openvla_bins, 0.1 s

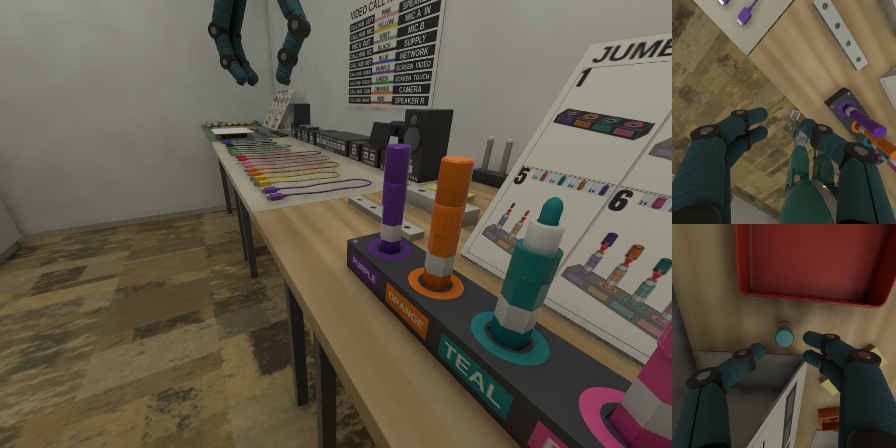R 725 190 -90, 0 91 41, -84 22 -49, 42, tips 0 -30 145, 12 29 146, -12 29 146. L -91 -192 345, -1 91 42, 94 15 -31, 36, tips 0 27 146, 12 -26 146, -12 -26 146. Base. Head 40 25. Camera 205, 0 -91 -42

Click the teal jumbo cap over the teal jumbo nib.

128 129 128 128 128 128 84 128 128 128 128 128 128 128 128 128 128 128 128 128 128 128 73 128 128 128 128 128 128 128 128 128 128 128 128 128 128
